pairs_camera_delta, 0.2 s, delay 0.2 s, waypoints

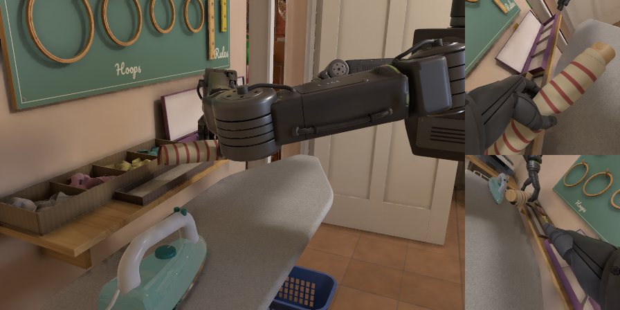R 202 -105 1264, -23 95 21, -91 -14 -39, 25, tips 47 87 62, 23 121 81, 4 129 86, -15 121 82, -34 103 71. L -36 -14 1005, -1 95 32, 21 32 -93, 38, tips 15 -14 105, 18 -65 106, 3 -65 105, -11 -63 102, -23 -60 92. Base. Camera 1366, 0 -95 -30

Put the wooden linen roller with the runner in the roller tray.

R: position x=+0 y=+0 z=+0 rotation rx=-0.3 ry=-0.5 rz=+0.0 grip=-1 thumb thumb_x=+0 thumb_y=+0 thumb_z=+0 index index_x=+0 index_y=+1 index_z=-1 middle middle_x=+0 middle_y=-1 middle_z=+0 ring ring_x=+0 ring_y=+0 ring_z=+0 little little_x=+0 little_y=-1 little_z=+1 | L: position x=-32 y=-9 z=+18 rotation rx=+1.7 ry=-15.0 rz=-4.1 grip=-14 thumb thumb_x=+0 thumb_y=-34 thumb_z=-11 index index_x=+0 index_y=+18 index_z=-4 middle middle_x=+0 middle_y=+10 middle_z=-3 ring ring_x=+0 ring_y=+3 ring_z=+0 little little_x=+0 little_y=+1 little_z=+0
